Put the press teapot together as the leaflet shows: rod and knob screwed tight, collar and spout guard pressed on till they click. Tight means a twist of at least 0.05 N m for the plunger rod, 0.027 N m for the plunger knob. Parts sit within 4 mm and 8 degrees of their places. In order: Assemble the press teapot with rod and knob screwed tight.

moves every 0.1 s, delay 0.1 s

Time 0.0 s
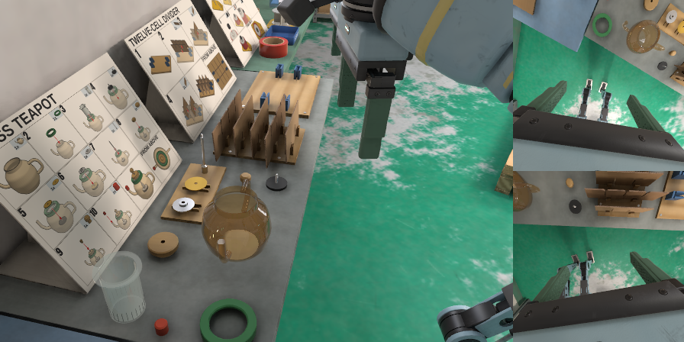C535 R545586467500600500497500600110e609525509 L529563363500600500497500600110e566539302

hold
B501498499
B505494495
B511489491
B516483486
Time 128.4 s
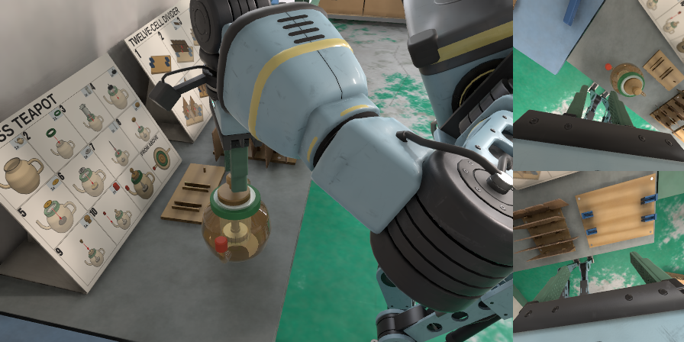C535 R531586544500600500523500597110e604524568 L494587371499600501478499598038e537556312

L501497499
hold
hold
hold
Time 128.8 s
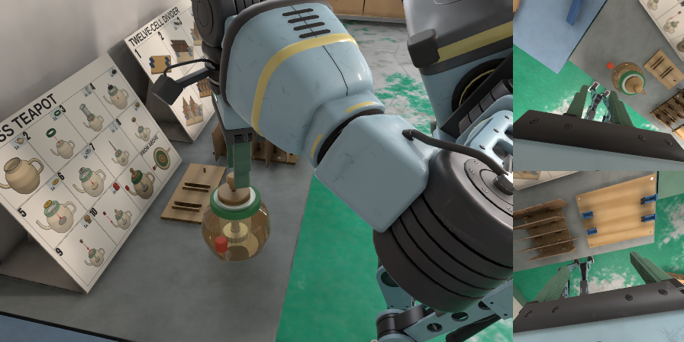C535 R531586544500600500523500597110e604524568 L494586370500600501478499598038e538556311

hold
hold
hold
hold
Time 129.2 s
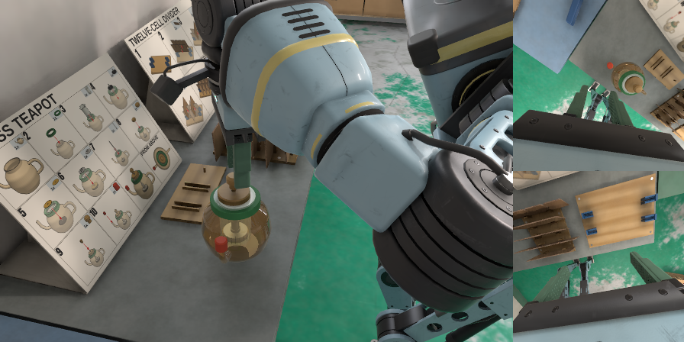C535 R531586544500600500523500597110e604524568 L494586370500600501478499598038e538556311

hold
hold
hold
hold
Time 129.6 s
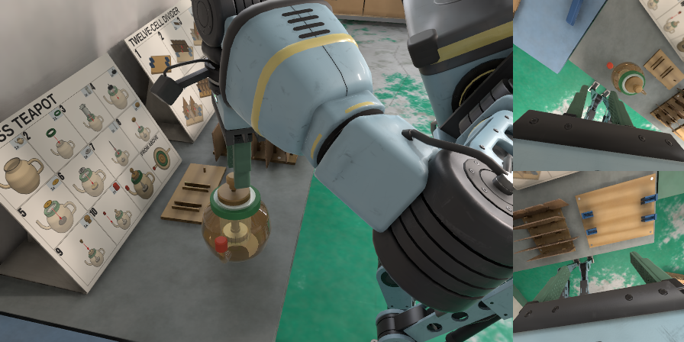C535 R531586544500600500523500597110e604524568 L494586370500600501478499598038e538556311

done
